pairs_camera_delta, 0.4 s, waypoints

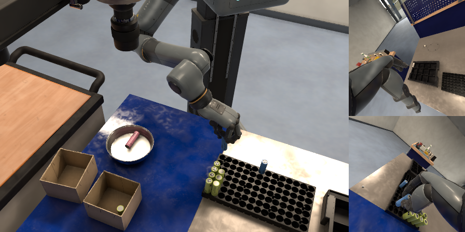R 148 57 953, 12 74 67, 90 21 -39, 9, tips 17 31 123, 24 55 125, 6 58 124, -13 42 56. L 444 -158 667, -1 70 71, -35 -67 65, 96, tips 17 13 122, 29 -106 123, 6 -107 125, -18 -107 121. Camera 841, 1 -70 -71

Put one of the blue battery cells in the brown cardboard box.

R: position x=-60 y=-19 z=-34 rotation rx=+0.6 ry=+4.6 rz=+5.1 grip=-9 thumb thumb_x=+1 thumb_y=+18 thumb_z=-6 index index_x=-1 index_y=-10 index_z=-4 middle middle_x=+0 middle_y=-10 middle_z=-4 ring ring_x=+0 ring_y=+0 ring_z=+0 | L: position x=+0 y=+0 z=+0
